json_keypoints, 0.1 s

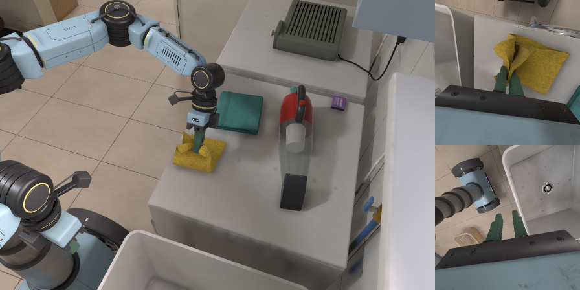R 368 -51 213, -1 0 -100, 99 -14 -1, 22. L 483 346 76, 0 -45 -89, 0 89 -45, 8. Camera 724 -198 858, -19 58 -79, 94 33 1
{"right": {"points": [368.7, -51.2, 332.9, 347.3, -48.2, 213.0, 388.8, -54.1, 212.8]}, "left": {"points": [482.5, 400.5, 183.2, 482.9, 358.5, 69.9, 482.8, 333.9, 82.4]}}

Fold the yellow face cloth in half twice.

{"right": {"points": [368.6, -51.3, 332.8, 347.2, -48.3, 213.0, 388.7, -54.2, 212.7]}, "left": {"points": [480.1, 433.0, 167.2, 481.0, 384.6, 56.7, 480.9, 362.7, 69.1]}}
